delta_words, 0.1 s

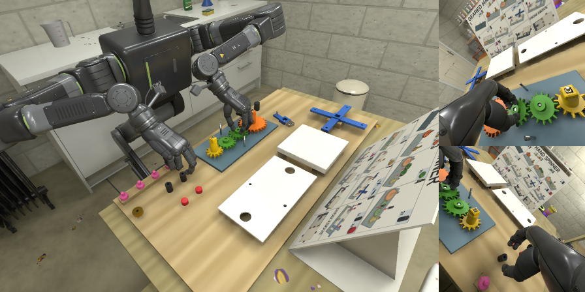R -141 450 467, 0 100 0, 89 0 -45, 40, tips 15 19 125, 24 74 125, 6 74 125, -10 40 66, -21 39 60. L 28 468 648, 2 100 -3, -91 3 41, 14, tips 15 -31 124, 24 -60 126, 6 -59 125, -10 -43 56, -22 -42 51. Base. Camera 519, -5 64 77, 100 8 0

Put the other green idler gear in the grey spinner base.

R tipaway 0t500500500i500501500m500500500r500500500l500499499 L down 2 close 14t501489497i498509496m500503498r499500500l501501501 B500500500
